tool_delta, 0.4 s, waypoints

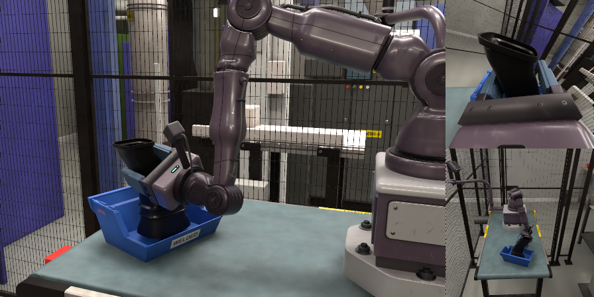R -142 199 741, -79 -15 60, 58 -49 65, 62. Camera 1186, 0 22 98, 100 0 0

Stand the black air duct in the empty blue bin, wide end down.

R495497500500500500491
